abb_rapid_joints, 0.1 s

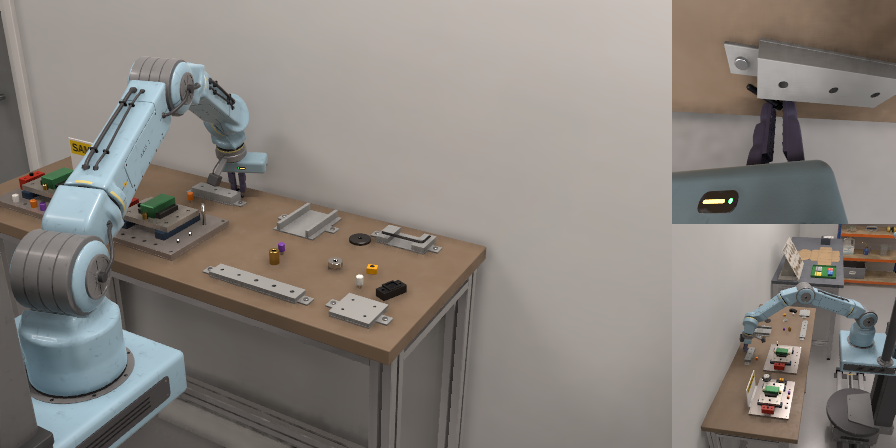R joints -16 59 1 64 -11 49 -21, 740 200 24, 24 10 -97, -39 92 0, 10. Torso joints 530. Base. Camera -611 -850 743, 78 45 -43, 50 -87 0
MoveAbsJ [-15.6,59.3,0.8,64.1,-11.3,48.9,-20.9], vmax, fine, tool0;
g_MoveTo 9.7;
Set_torso [530.0];
Set_base [0.0,0.0,0.0];

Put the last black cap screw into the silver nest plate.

MoveAbsJ [-15.6,58.4,0.7,63.9,-11.7,50.2,-21.3], vmax, fine, tool0;
g_MoveTo 6.9;
